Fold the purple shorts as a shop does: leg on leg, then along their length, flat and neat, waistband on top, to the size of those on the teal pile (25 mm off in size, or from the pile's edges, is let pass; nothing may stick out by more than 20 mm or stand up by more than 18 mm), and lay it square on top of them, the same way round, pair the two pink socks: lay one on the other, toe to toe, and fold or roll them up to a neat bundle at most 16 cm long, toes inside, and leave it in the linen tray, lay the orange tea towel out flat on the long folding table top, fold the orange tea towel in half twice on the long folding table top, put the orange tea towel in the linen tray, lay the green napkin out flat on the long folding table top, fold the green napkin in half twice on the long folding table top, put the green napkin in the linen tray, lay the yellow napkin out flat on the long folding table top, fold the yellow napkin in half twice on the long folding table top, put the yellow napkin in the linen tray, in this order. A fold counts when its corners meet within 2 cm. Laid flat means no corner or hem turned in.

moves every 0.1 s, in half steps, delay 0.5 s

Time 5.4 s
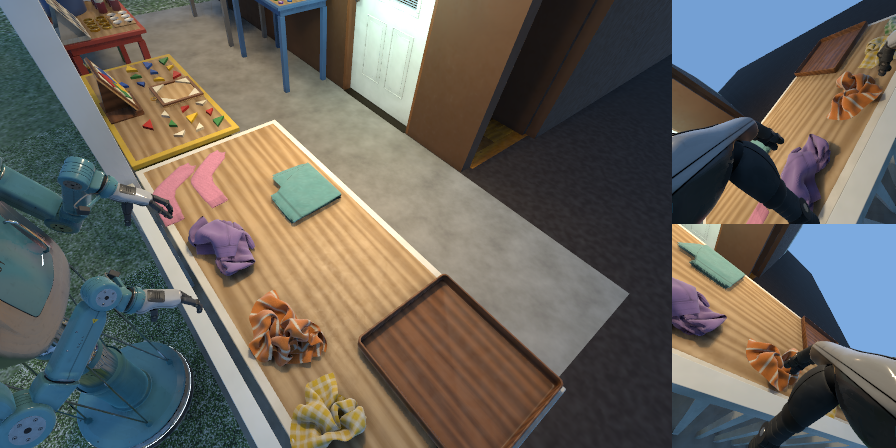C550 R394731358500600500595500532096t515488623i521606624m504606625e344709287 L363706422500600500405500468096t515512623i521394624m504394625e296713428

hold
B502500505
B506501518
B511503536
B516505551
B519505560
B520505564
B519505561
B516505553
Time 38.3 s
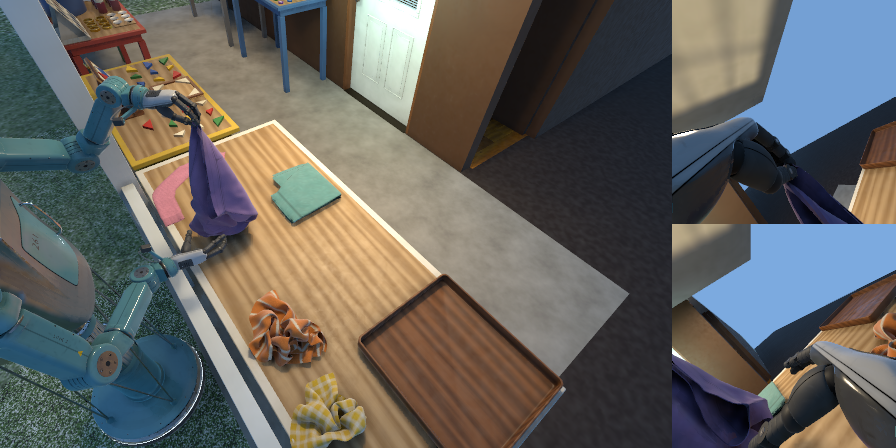C550 R399732426517512598599500483096t515488623i521606624m504606625e367712315 L400652469568573496427568504000t517457623i521444626m505447624e301685468

R487490518476510469500t500501500i500499500m500499500
R488490519476510469500
R488492519476510469500
R490494520477510468500
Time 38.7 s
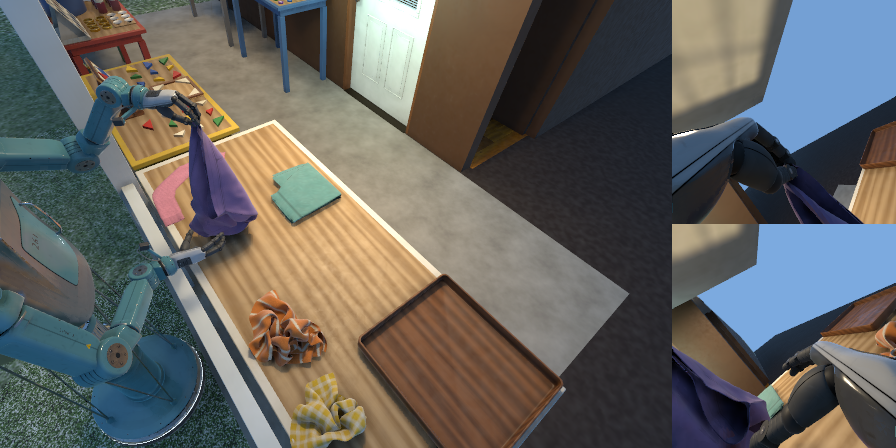C550 R398731427522517596597489480093t515493624i521600625m504601625e369711318 L400652469568573496427568504000t517457623i521444626m505447624e301685468

R489496522478510469500e497496540
R490496520477510470500
R490496520476510469500
R491498518476510469500
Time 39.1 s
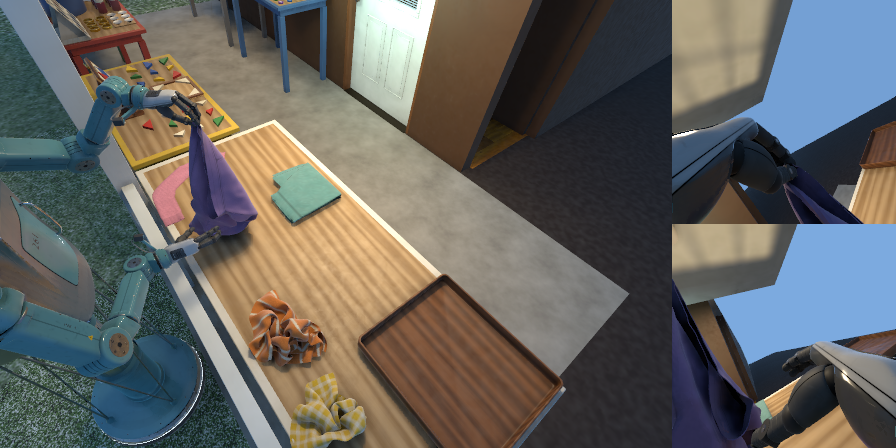C550 R396730431534528590590463477090t515495625i521599625m504600625e367712325 L400652469568573496427568504000t517457623i521444626m505447624e301685468

R494498521477510468500
R496498522476510469500
R495500524477510470500
R495500524479510472500e493490542
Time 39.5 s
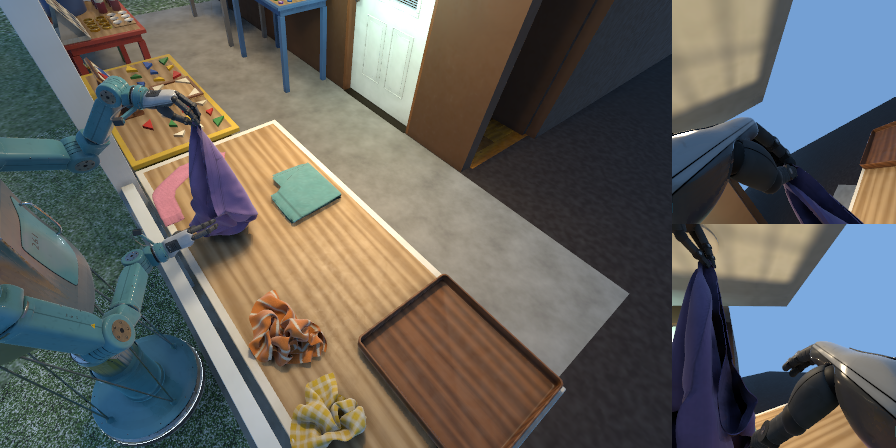C550 R395729435547533582578440479090t515494624i521599625m504600625e366711333 L400652469568573496427568504000t517457623i521444626m505447624e301685468

R504502525486508479500
R514508531490504490500
R526516542e498476556
R533520545e500464570
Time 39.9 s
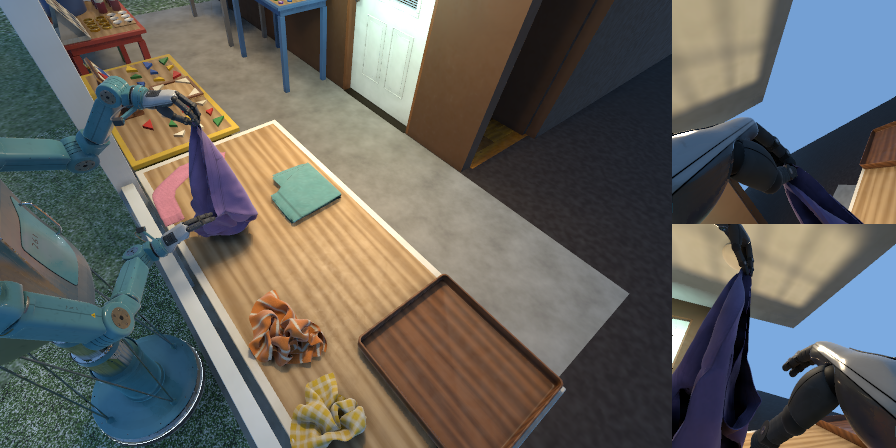C550 R394729439561534572560422486091t515494624i521599625m504600625e363711341 L400652469568573496427568504000t517457623i521444626m505447624e301685468

R533516540
R524512528500500500500
R512508514
hold
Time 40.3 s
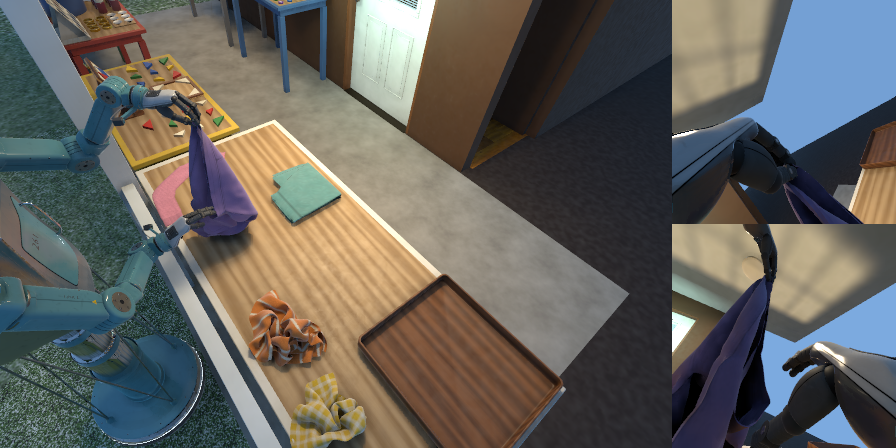C550 R397731446567533567552415491091t515494624i521599625m504600625e362707351 L400652469568573496427568504000t517457623i521444626m505447624e301685468

R500500500
hold
hold
hold
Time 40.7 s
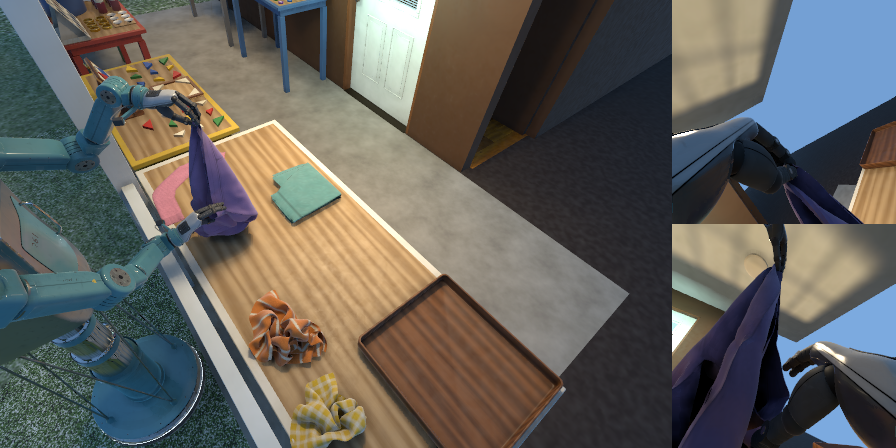C550 R402733452567532567551415490091t515494624i521599625m504600625e359701362 L400652469568573496427568504000t517457623i521444626m505447624e301685468

Re510498500
hold
Re512494504
Rt500504500i500496500m500496500
R503502502t500510500i500495500m500490500
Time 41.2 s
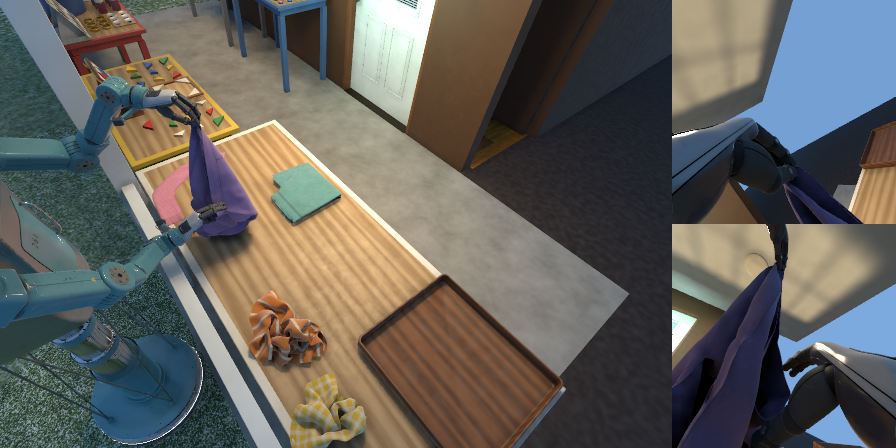C550 R402733452567533567552415490091t515494624i521599625m504600625e359702361 L400652469568573496427568504000t517457623i521444626m505447624e301685468

R506504505t500505500i500495500m500495500
R507504508t500504500i500495500m500495500
R505502506t500501500i500498500m500499500
Rt500512501i500494501m500496500
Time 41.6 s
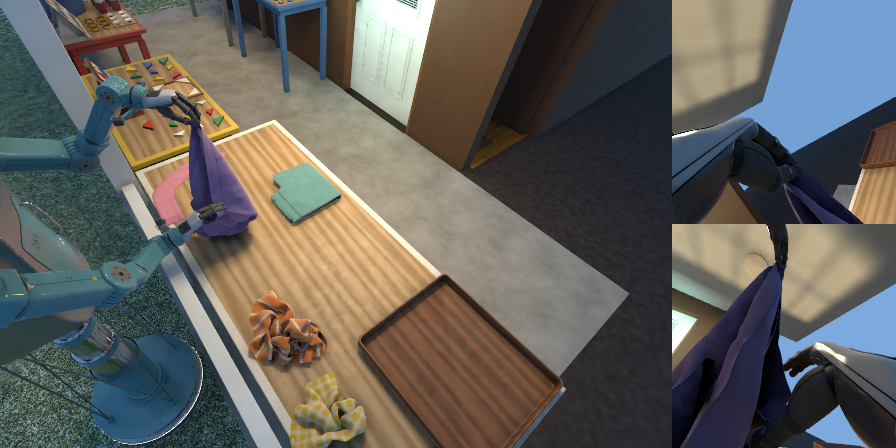C550 R402733452567533567552415490090t515494624i521599625m504600625e362701362 L400652469568573496427568504000t517457623i521444626m505447624e301685469

Rt500502500i500498500m500498500
Rt500509500i500493500m500496500
Rt500495499i500502499m500499500
Rt500496500i500502500
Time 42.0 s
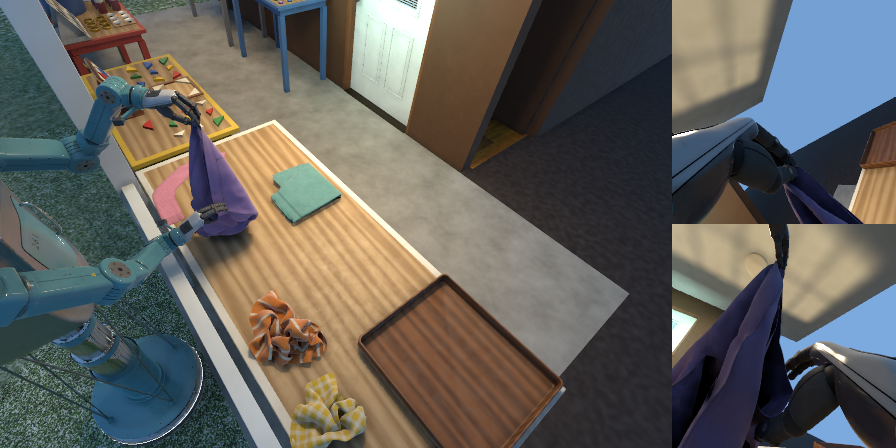C550 R403734453567533567551415490075t515502625i521592625m504592625e360700365 L400652469568573496427568504000t517457623i521444626m505447624e301685469

Rt500500499i500498500m500497500
Ri500495500m500495500
Rt500504500m500495500
Rt500505500i500495500m500495500
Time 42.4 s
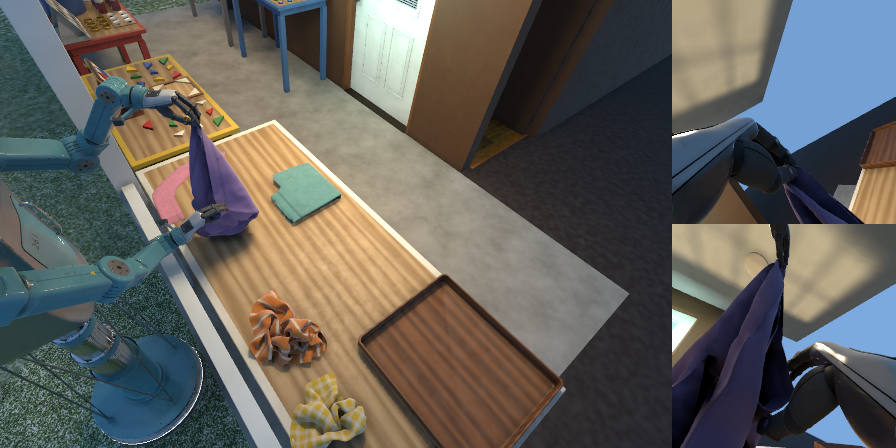C550 R404734453567533567552415490064t515509625i521586626m504588625e360699365 L400652469568573496427568504000t517457623i521444626m505447624e301685469

Rt500505500i500495500m500495500
Ri500495500m500495500
Rt500504500i500495500m500495500
Rt500504500i500495500m500495500
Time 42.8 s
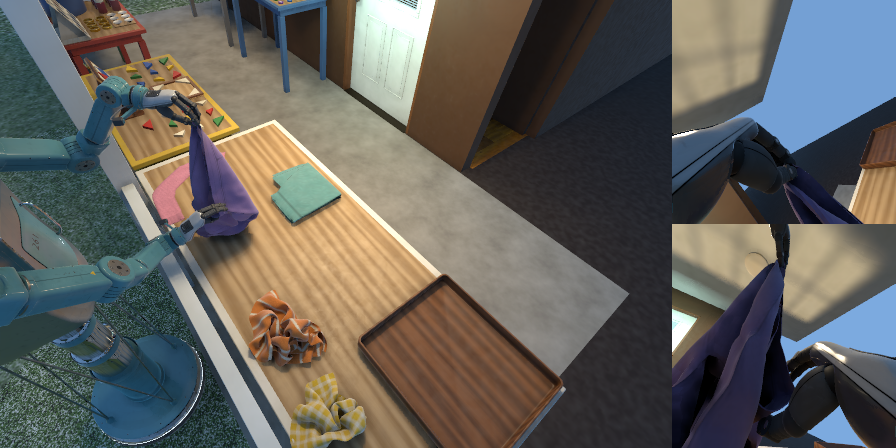C550 R404734453567533567552415490062t515508624i521585625m504585625e360699365 L400652469568573496427568504000t517457623i521444626m505447624e301685469

Rt500504500i500495500m500495500
Rt500504500i500495500m500495500
Rt500504500i500495500m500495500
Rt500504500i500495500m500495500
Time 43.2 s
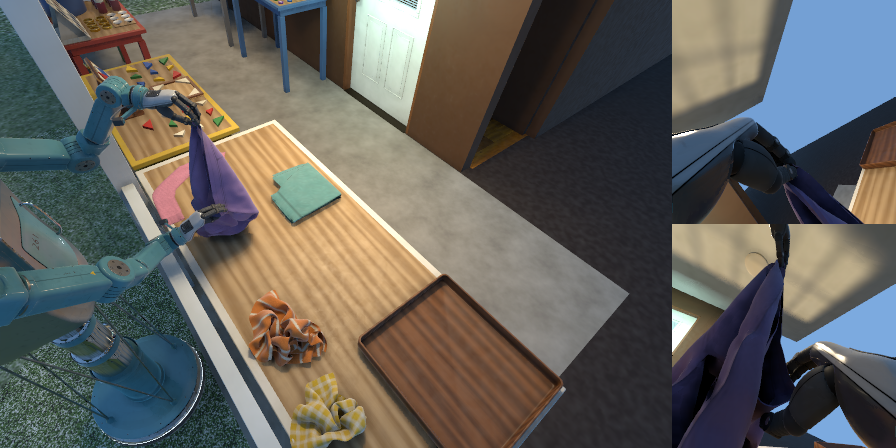C550 R404734453567533567552415490051t515513624i521579625m504579625e360700365 L400652469568573496427568504000t517457623i521444626m505447624e301685469

Rt500504500i500495500m500495500
Rt500504500i500494500m500495500
Rt500504500i500494500m500495500
Rt500504500i500494500m500495500
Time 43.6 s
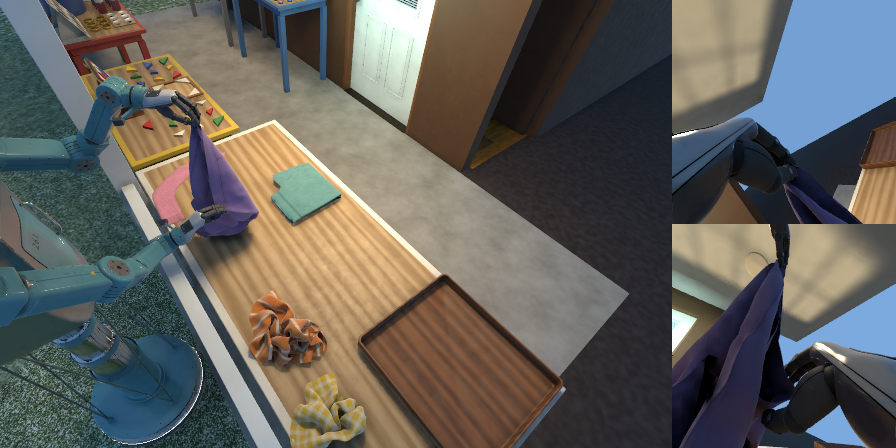C550 R404734453567533567552415490040t515518624i521573625m504572625e360699365 L400652469568573496427568504000t517457623i521444626m505447624e301685469

Rt500504500i500494500m500495500
Rt500505500i500494500m500495500
Rt500505500i500494500m500495500
Rt500505500i500493500m500495500
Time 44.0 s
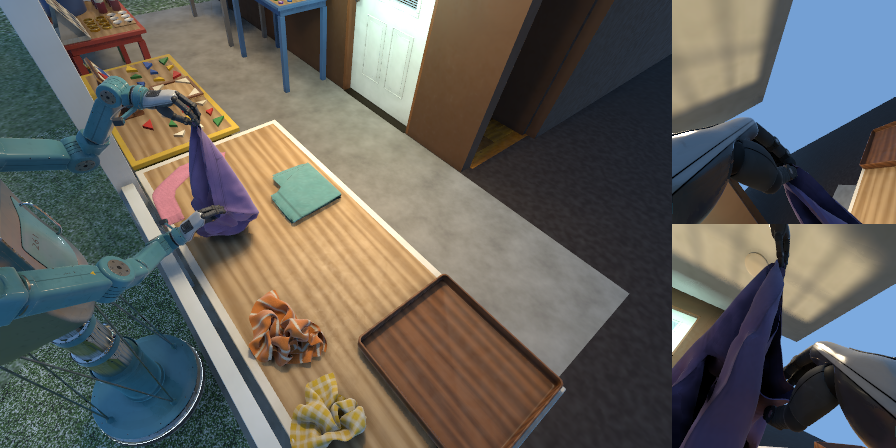C550 R404734453567533567552415490030t516522624i521567626m504566625e360699365 L400652469568573496427568504000t517457623i521444626m505447624e301685469

Rt499505500i500493500m500495500
Rt499505500i500493499m500495500
Rt500505500i500492498m500495500
Rt500506500m500494500
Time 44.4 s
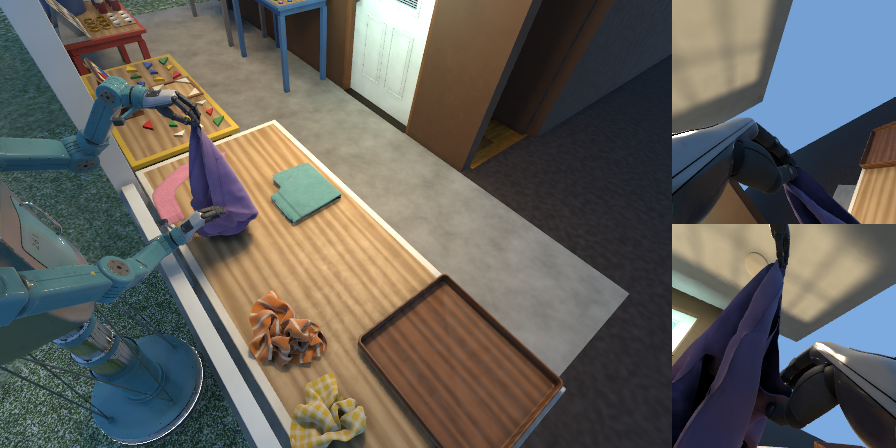C550 R404734453567533567552415490018t516527624i521560626m504560625e360699365 L400652469568573496427568504000t517457623i521444626m505447624e301685469

Rt500506500m500494500
Rt500507500i500496499
Rt500508499i500499499m500497499
Ri499496499
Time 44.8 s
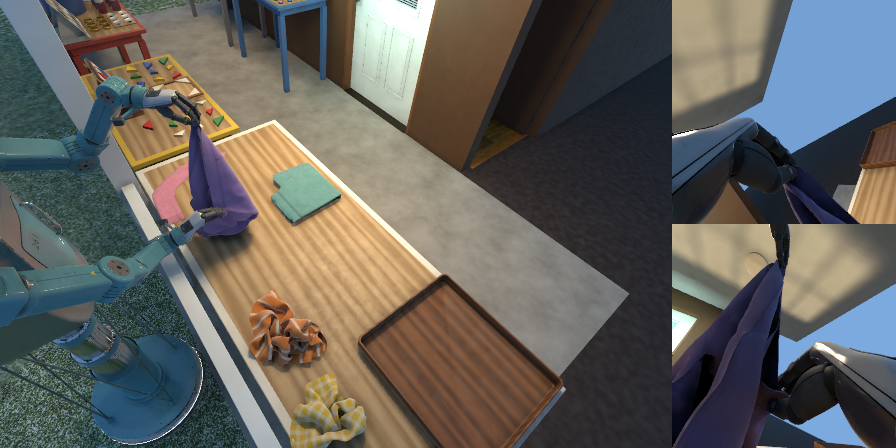C550 R404734453567533567552415490006t515532625i521552626m504554626e360699365 L400652469568573496427568504000t517457623i521444626m505447624e301685468

Rt502522492i498486494m500492496
Rt504535483i497477489m501487493
Rt505541477i496472485m502485491
hold
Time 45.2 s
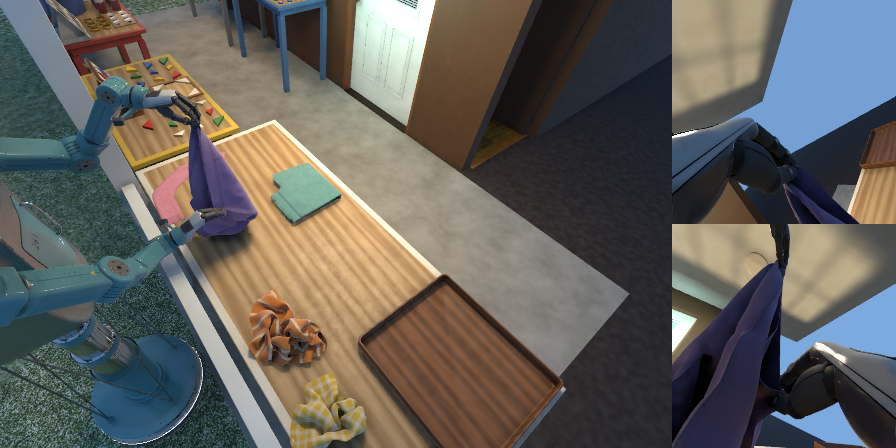C550 R403734453567533567552415490000t515535626i522551626m504549627e360699365 L400652469568573496427568504000t517457623i521444626m505447624e301685468

Rt505540478
R500502500
hold
Rt505541478
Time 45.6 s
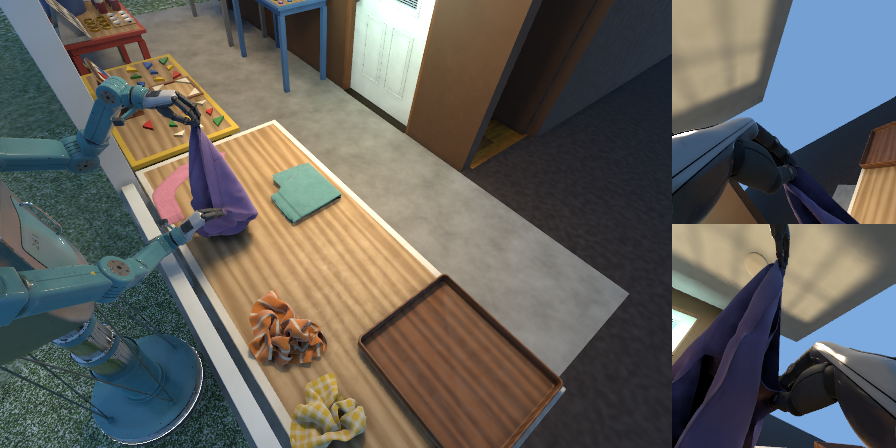C550 R404734453567533567552415490000t515538625i522550626m503548626e360699365 L400652469568573496427568504000t517457623i521444626m505447624e301685468

hold
hold
hold
hold
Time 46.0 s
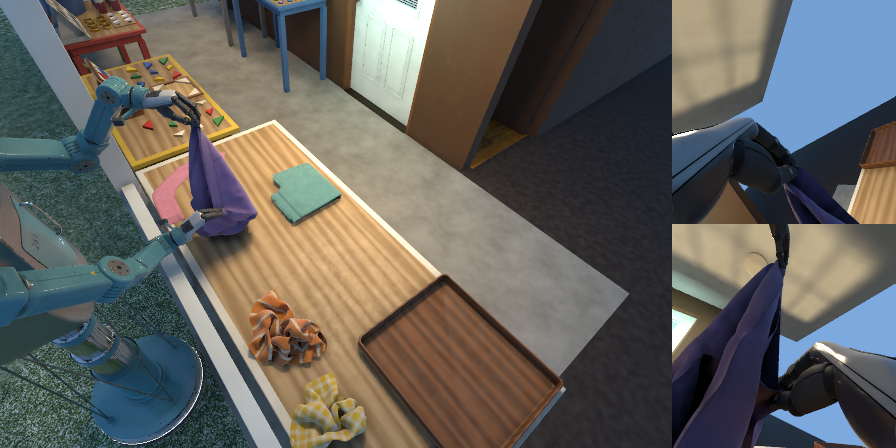C550 R404734453567533567552415490000t515538625i522550626m503548626e359699365 L400652469568573496427568504000t517457623i521444626m505447624e301685468

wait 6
R501496498502492504500 L497496500
R502490497504484508500 L495494504
R509480492506474512500 L492492504502498501500
R512472491508468513500 L490490503
R515464486509464514500e585488431 L489490504499498502500
R515462484509464514500 L488488506
R517460480508464513500 L488488506
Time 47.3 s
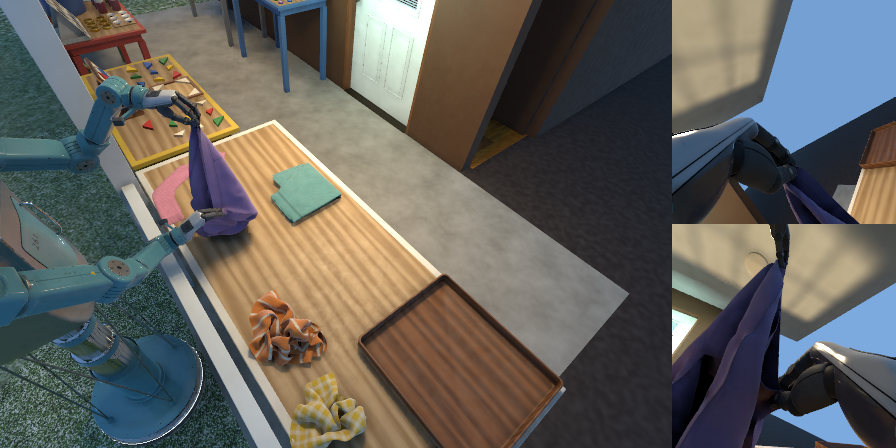C550 R403734453564533570554416491000t515538625i522550626m503548626e364701361 L400652469568573496427568504000t517457623i521444626m505447624e301685469

R520458477506466512500 L488488506502498501500
R526452472497468500500 L488486506
R531450466490470487500e573444437 L487484508500498503500
R538442456484470481500 L487486508
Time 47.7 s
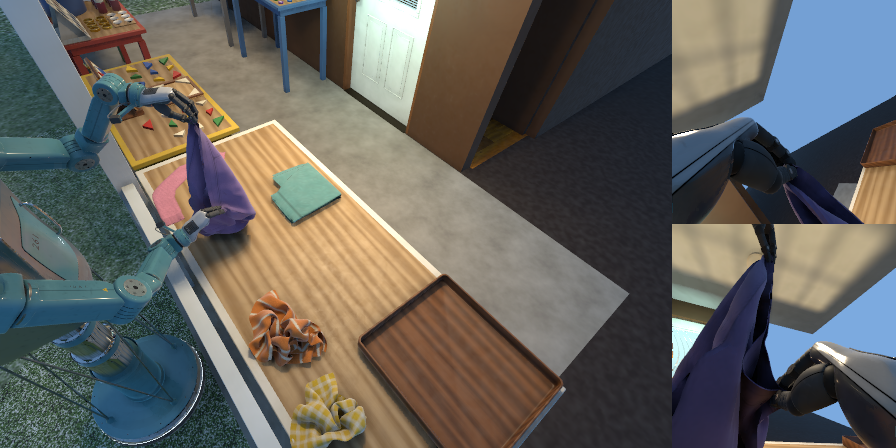C550 R405728451543535583563422500000t515538625i522549625m503548626e381699346 L398650470568574497427568503000t517457623i521444626m505447624e300684470

R541438449484470481500 L487488508500498500500
R535448454488476483500 L488488506500498500500
R525464464491484488500 L491490506
R512482481495492494500 L495494504
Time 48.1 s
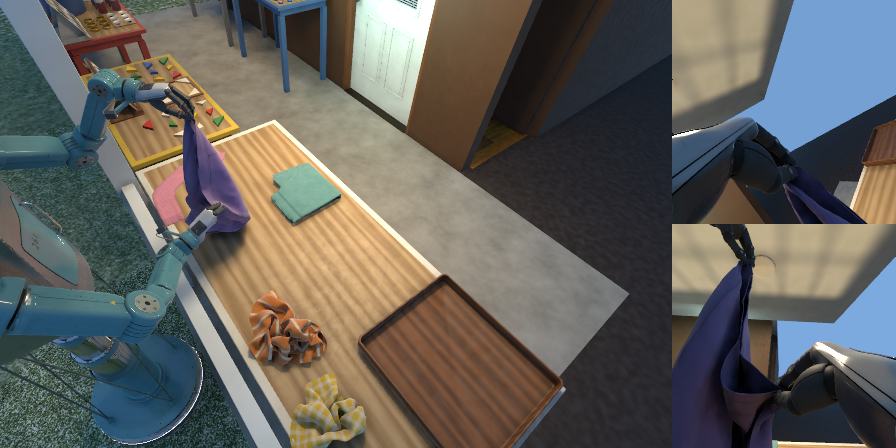C550 R409719447521536591564425515000t515539625i522549625m503548626e395691333 L395647472567574498426567503000t517457623i521444626m505447624e300683471

R505494494
hold
hold
hold
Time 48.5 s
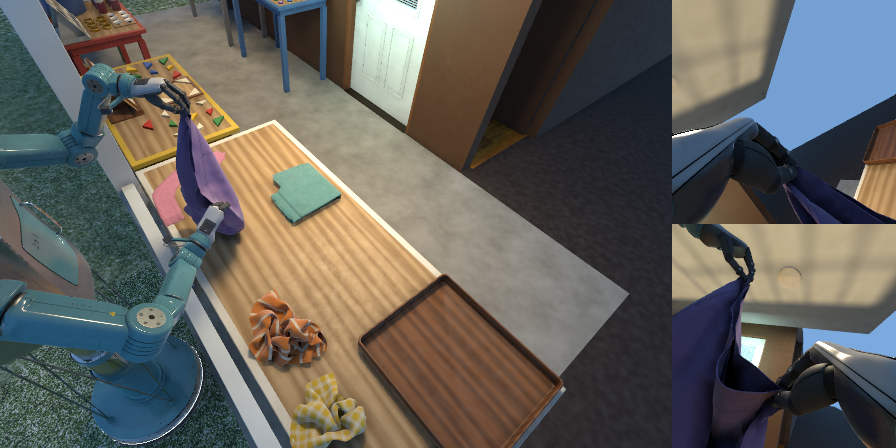C550 R416708437509543590550420534000t515539625i522549625m503548626e405678320 L393645473567574498426567501000t517457623i521444626m505447624e299682473

hold
hold
hold
hold
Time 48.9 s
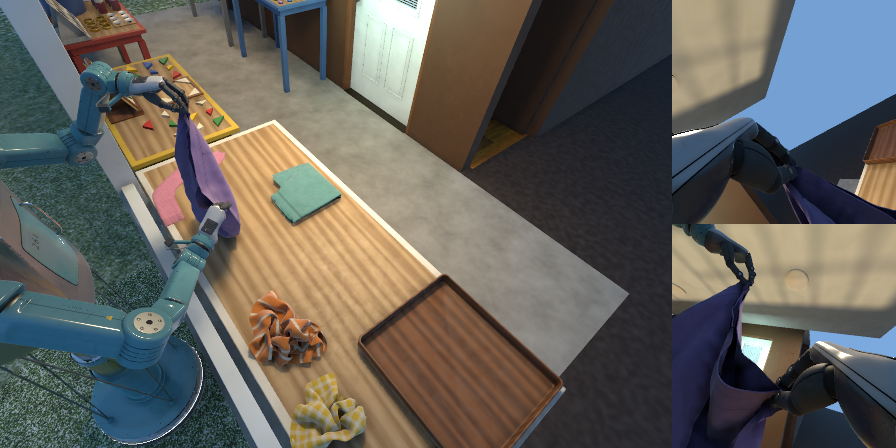C550 R417706435508545589548420536000t515539625i522549625m503548626e406677318 L393645474567575498425567501000t517457623i521444626m505447624e299681473

hold
hold
R500500500
hold
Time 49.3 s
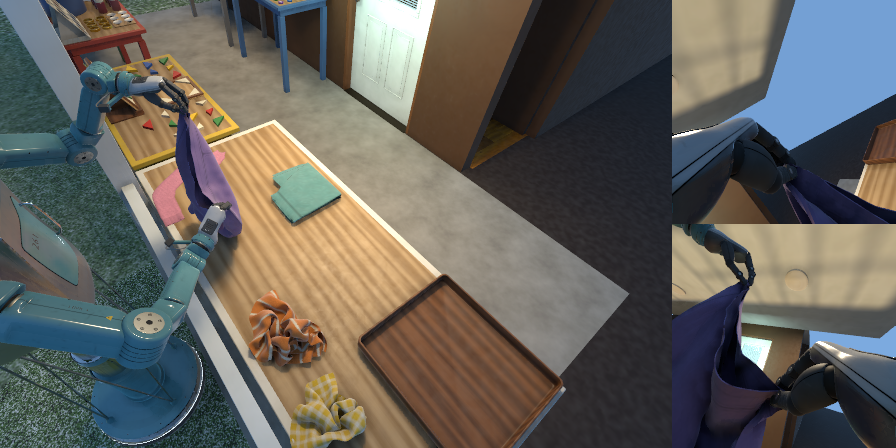C550 R417706435508545589548420536000t515539625i522549625m503548626e406677318 L393644474567575498425567501000t517457623i521444626m505447624e299681473

hold
hold
hold
hold
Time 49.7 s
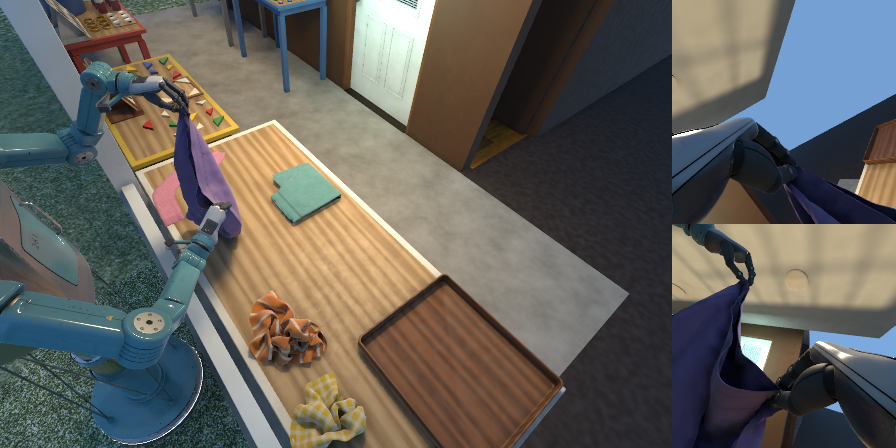C550 R417706435508545589548420536000t515539625i522549625m503548626e406677318 L393644473567575498425567501000t517457623i521444626m505447624e299681473

hold
hold
hold
hold
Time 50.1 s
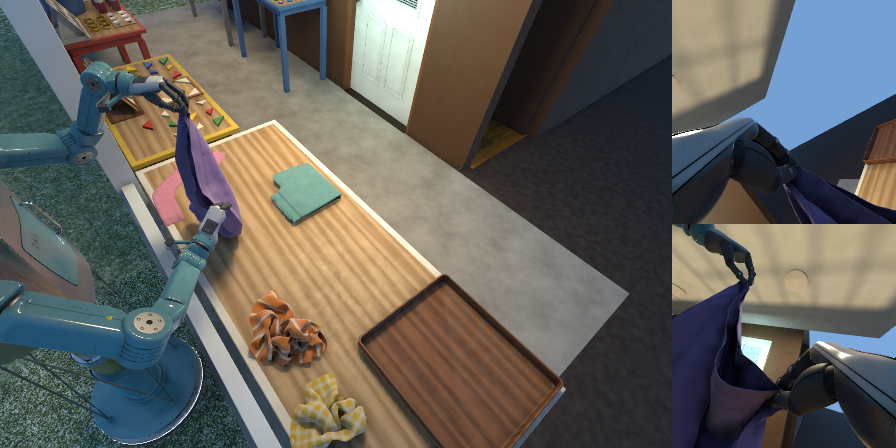C550 R417706435508545589548420536000t515539625i522549625m503548626e406677319 L393645473567575498425567501000t517457623i521444626m505447624e299681473

hold
hold
hold
hold
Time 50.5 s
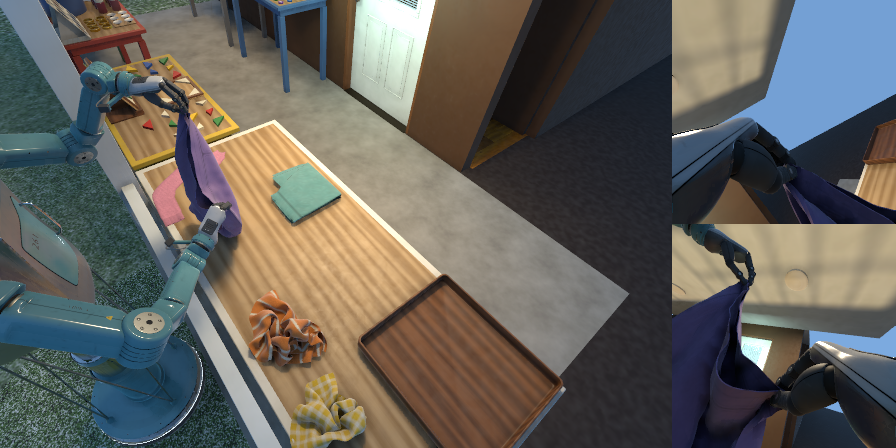C550 R417706435508545589548420536000t515539625i522549625m503548626e406677319 L393645473567575498425567501000t517457623i521444626m505447624e299681473

hold
hold
hold
hold
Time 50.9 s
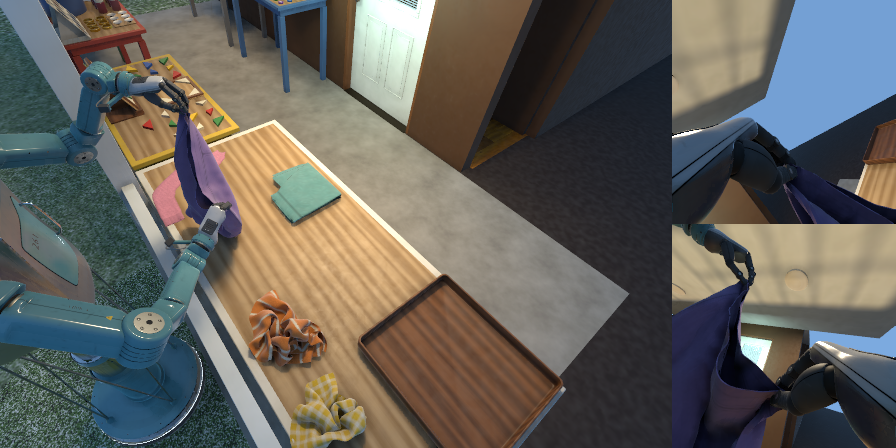C550 R417706435508545589548420536000t515539625i522549625m503548626e406677319 L393644473567575498425567501000t517457623i521444626m505447624e299681473

hold
hold
hold
hold
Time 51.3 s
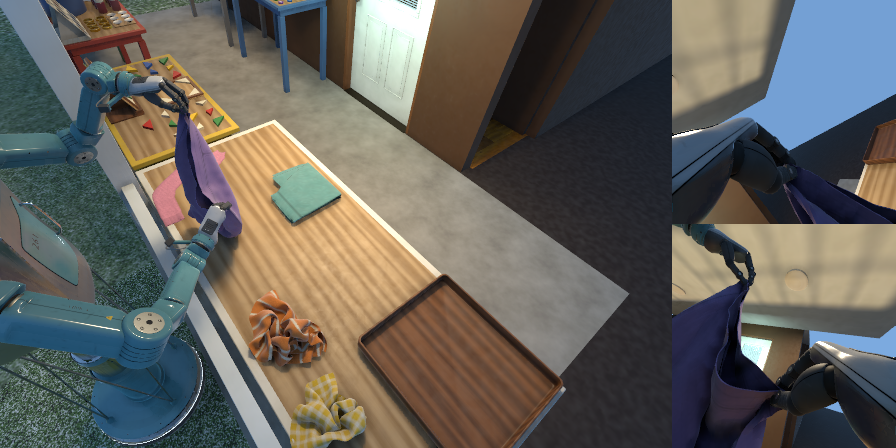C550 R417706435508545589548420536000t515539625i522549625m503548626e406677319 L393645474567575498425567501000t517457623i521444626m505447624e299681473

hold
R497498500500498500500
R492490501498494499500
R484478505495486496500
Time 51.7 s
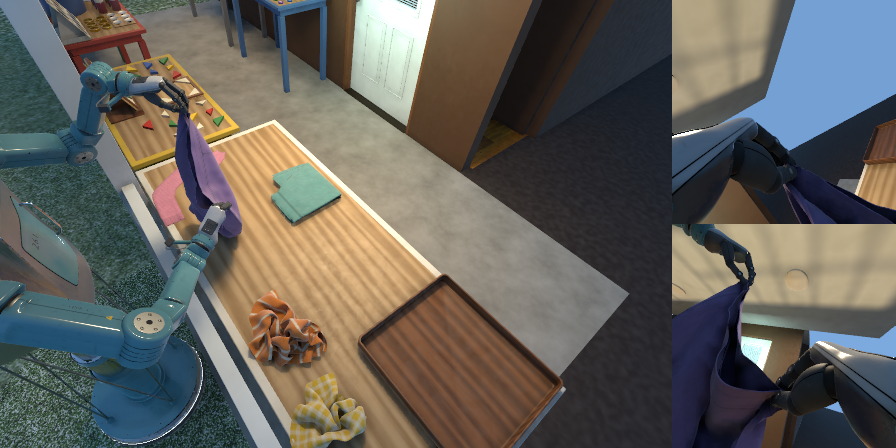C550 R417706435508545589548420536000t515539625i522549625m503548626e406677318 L393645474567575498425567501000t517457623i521444626m505447624e299681473

R475468506494480495500e508484489
R467460508493474492500e506486485
R459454504491470488500e506486482
R456448499488466486500e504486478
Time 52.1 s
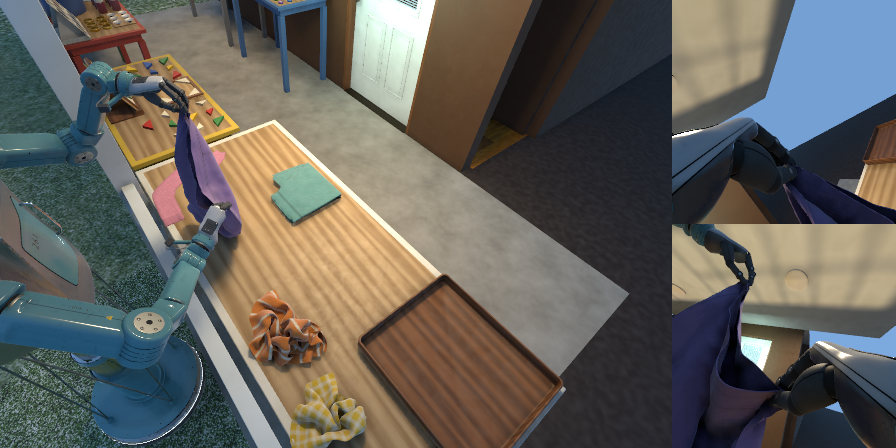C550 R416706436507545589547420536000t515539625i522549625m503548626e406677318 L393645474567575498425567501000t517457623i521444626m505447624e299681473

R458448493488466483500e500492477
R468458489489474484500e498500479
R481470486491482486500e500498483
R492474484491488486500
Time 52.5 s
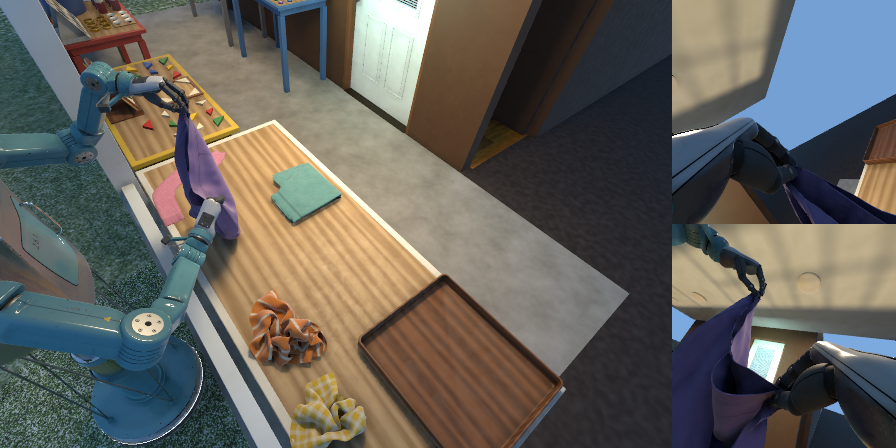C550 R410699437496549587537420547000t515539625i522549625m503548626e408674316 L393645474567575498425567501000t517457623i521444626m505447624e299681473

R503472482490494483500
R517468478488502479500e500490477
R532466474488512479500e496498472
R549464472489522482500
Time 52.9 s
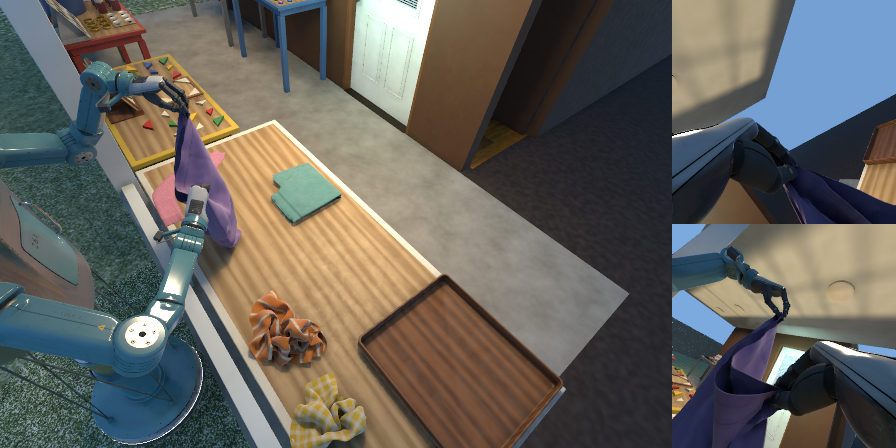C550 R402690435484557581517421559000t515539625i522549625m503548626e407673311 L393645473567575498425567501000t517457623i521444626m505447624e299682473

R561458469488528483500e499486474
R569452465488532483500e504474475
R568446466489534484500e507468480
R557452471490532490500
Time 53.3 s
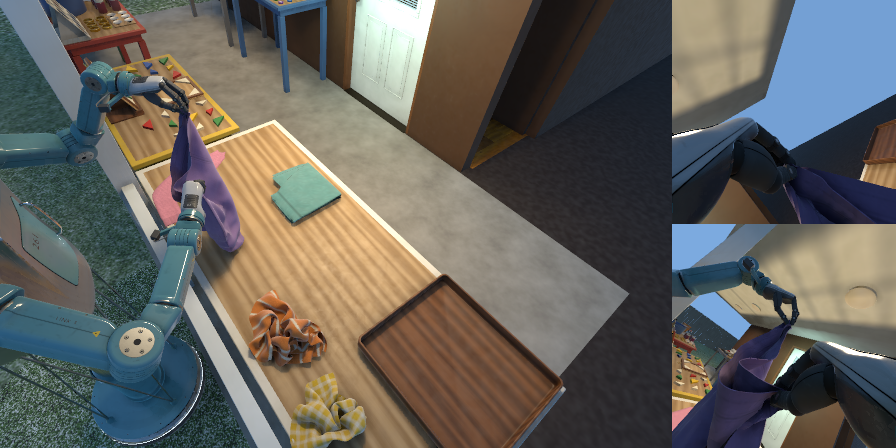C550 R405685431491565575506425566000t515539625i522549625m503548626e408670307 L393644474567575498425567501000t517457623i521444626m505447624e299681473

R542458477493524492500e506474492
R528472483494516495500
R516484489497510498500
R505496496
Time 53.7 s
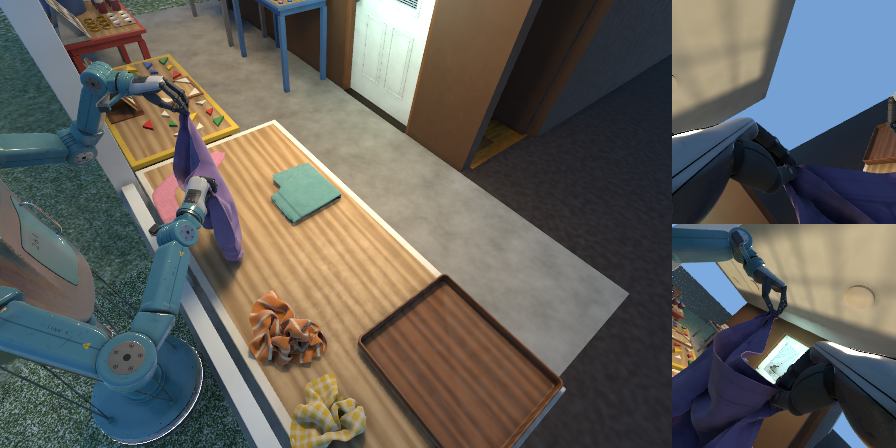C550 R419676424515571569511430570000t515539625i522549625m503548626e408666301 L393645473567575498425567501000t517457623i521444626m505447624e299681473

hold
hold
hold
hold
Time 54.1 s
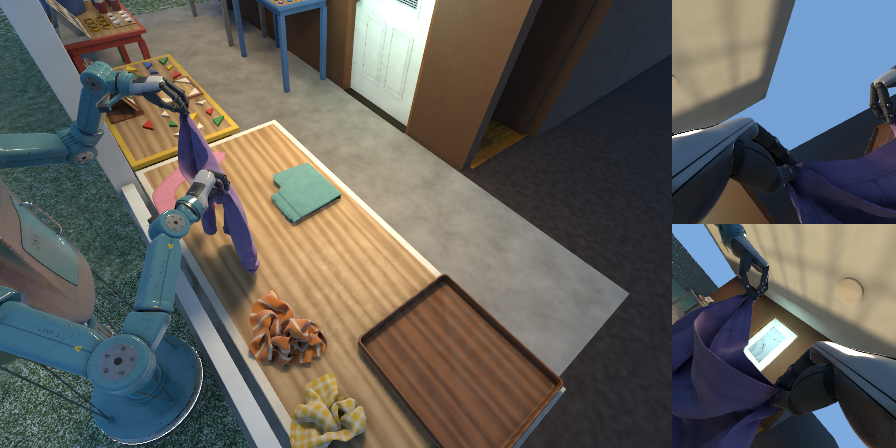C550 R427669419528573562519433571000t515539625i522549625m503548626e409662300 L393644473567575498425567501000t517457623i521444626m505447624e299681473

R502480497500504500500 L493494502502498501500
R504460495500508503500 L487488508
R504438491499512504500 L479480512499496502500
R504424488501514506500 L475476514499496502500
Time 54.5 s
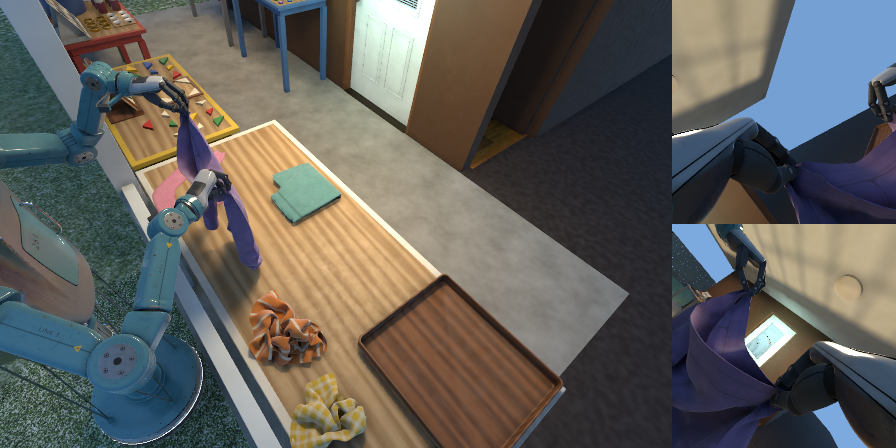C550 R428669419529573561520433571000t515539625i522549625m503548626e409662300 L393644474567575498425567501000t517457623i521444626m505447624e299681473

R505416486501514506500e511456508 L474474515500496503500
R507416488500514507500 L475474514500496503500
R511416488500516507500 L475474514500496503500
R512420491500516507500 L474476515500496503500
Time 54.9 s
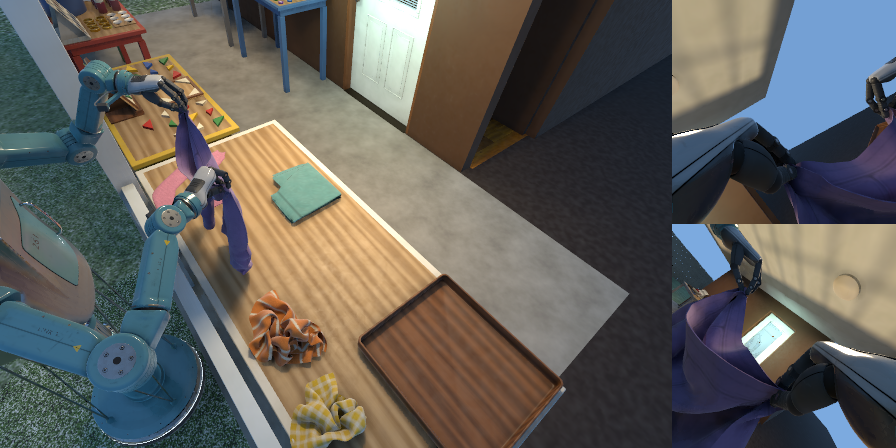C550 R428663418530574560523433570000t515539625i522549625m503548626e410660301 L391643474566575499425566501000t517457623i521444626m505447624e298680474

R509436492499512504500 L479480512502496501500
R506456492500508503500 L487488508
R504478495500506500500 L493494502500498500500
R502492497
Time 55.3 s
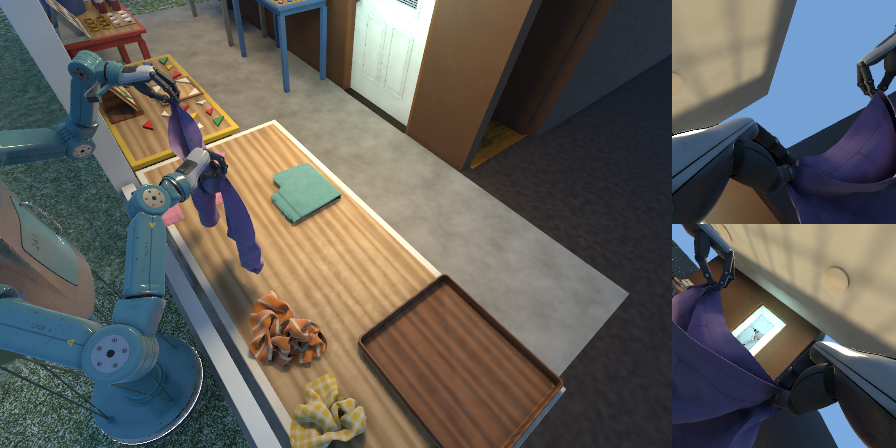C550 R430646415533575557534434567000t515539625i522549625m503548626e412651304 L386638477565576501424565498000t517457623i521444626m505447624e297677477

hold
R501498498500500500500 L499500504
hold
hold
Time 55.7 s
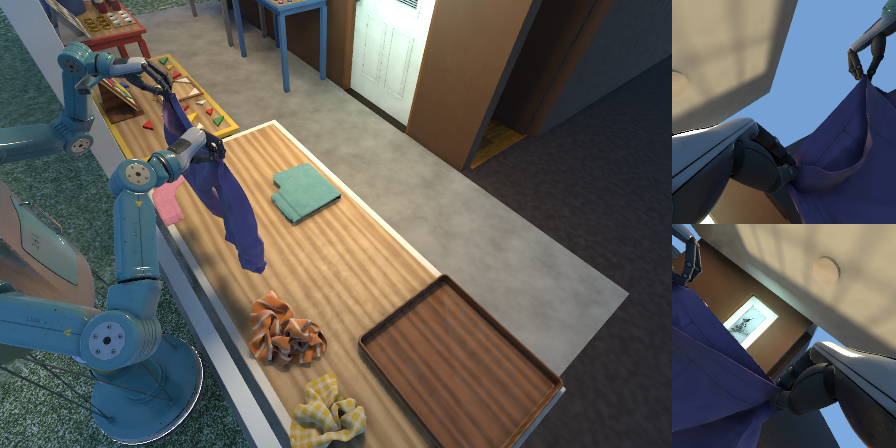C550 R431634414535576555541435564000t515539625i522549625m503548626e413646307 L382634480564576503424565497000t517457623i521444626m505447625e296675479

hold
hold
hold
hold
